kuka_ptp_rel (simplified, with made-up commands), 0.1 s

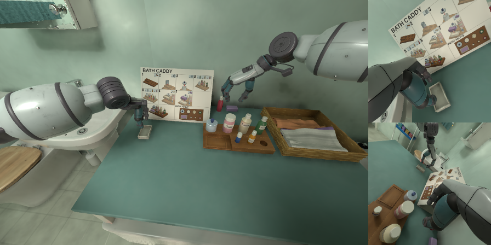R joints -36 119 65 95 125 -53 -56, 771 -308 194, 15 -4 -99, 27 96 0, 40, tips 22 28 154, 30 88 154, 5 88 155. L joints 109 50 -82 111 52 -70 58, 769 152 86, -1 0 -100, -99 14 1, 41, tips 22 -27 153, 30 -88 155, 5 -89 154. Torso joints 370. Base. Head -6 41. Camera 239 -8 527, 75 -7 -66, -10 -100 0

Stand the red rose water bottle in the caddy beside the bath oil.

R: PTP_REL {A1 -0.85, A2 1.60, A3 0.19, A4 -3.05, A5 0.88, A6 -0.13, A7 -1.15}
R: GRIP(39.8)
L: GRIP(41.1)
